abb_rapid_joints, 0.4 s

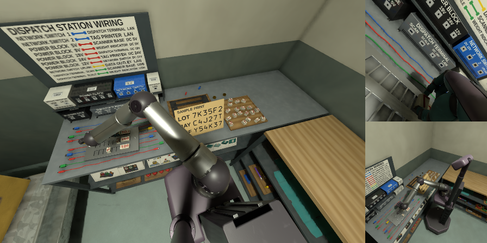R joints -31 69 41 72 83 -70 -76, 534 422 50, 11 -19 -98, 99 -7 12, 12, tips 16 29 124, 16 66 125, 7 45 62, -10 43 56, -22 42 51. Torso joints 758. Base. Camera 10 133 772, 53 -18 -82, -32 -95 0
MoveAbsJ [-30.5,69.2,41.0,71.8,83.4,-69.8,-76.2], vmax, fine, tool0;
g_MoveTo 11.9;
Set_thumb [16.2,29.0,124.1];
Set_index [15.7,66.4,124.9];
Set_middle [6.7,45.4,62.4];
Set_ring [-10.0,42.6,56.1];
Set_little [-21.9,42.0,51.2];
Set_torso [758.5];
Set_base [0.0,0.0,0.0];

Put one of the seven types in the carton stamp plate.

MoveAbsJ [-30.7,69.9,41.1,71.8,83.1,-69.1,-75.1], vmax, fine, tool0;
g_MoveTo 0.0;
Set_thumb [17.0,45.0,119.2];
Set_index [17.0,50.8,120.4];
Set_middle [6.8,45.4,62.3];
Set_ring [-10.4,42.0,56.5];
Set_little [-21.5,42.1,51.3];
Set_base [0.0,-0.2,0.0];
